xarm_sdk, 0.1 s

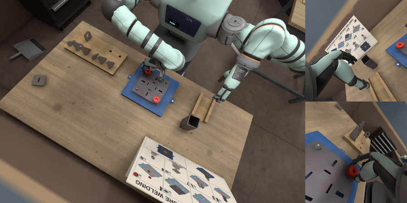R 428 -20 58, 0 0 -100, -12 -99 0, 8, tips -1 25 105, 27 55 106, 6 37 59. L 449 276 242, 0 0 -100, -99 -13 0, 68, tips 13 1 104, 17 -79 105, 3 -80 105. Base. Camera 771 111 690, -32 -5 -95, -49 87 12
right.set_servo_cartesian([428.0, -19.8, 58.2, -179.9, -0.2, -7.0])
right.set_gripper_position(87)
right.move_thumb(-1.0, 25.5, 104.7)
right.move_index(27.0, 55.4, 105.8)
right.move_middle(5.5, 37.2, 58.9)
left.set_servo_cartesian([449.0, 275.9, 242.1, -180.0, -0.1, -82.7])
left.set_gripper_position(716)
left.move_thumb(13.1, 0.8, 104.4)
left.move_index(17.3, -79.5, 105.1)
left.move_middle(3.2, -79.9, 105.1)
base.move(0.0, 0.0, 0.0)

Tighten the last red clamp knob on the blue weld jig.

right.set_servo_cartesian([428.0, -19.9, 58.3, -180.0, -0.2, -7.1])
right.set_gripper_position(0)
right.move_thumb(6.8, 32.7, 104.6)
right.move_index(23.1, 47.2, 103.7)
right.move_middle(5.5, 37.2, 58.4)
left.set_servo_cartesian([449.0, 275.7, 242.1, -180.0, 0.0, -82.7])
left.set_gripper_position(715)
left.move_index(17.3, -79.7, 105.1)
left.move_middle(3.6, -80.4, 105.4)
base.move(0.0, 0.2, 0.0)
